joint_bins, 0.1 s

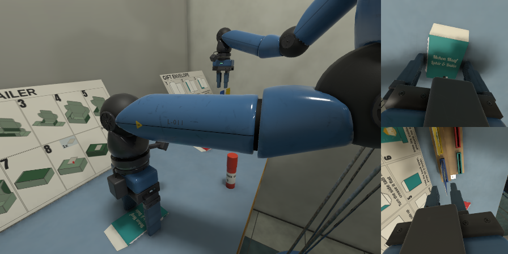R joints 9 36 70 0 -106 68, 632 -300 204, 0 0 -100, -97 -22 0, 26. L joints 21 -1 88 0 -88 70, 405 338 13, -1 0 -100, 100 1 -1, 85. Torso joints 746. Base. Camera 126 468 321, 65 -68 -35, -73 -69 -2

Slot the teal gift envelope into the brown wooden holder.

128 128 127 128 128 128 71 128 129 127 128 129 128 231 128 128 128 128
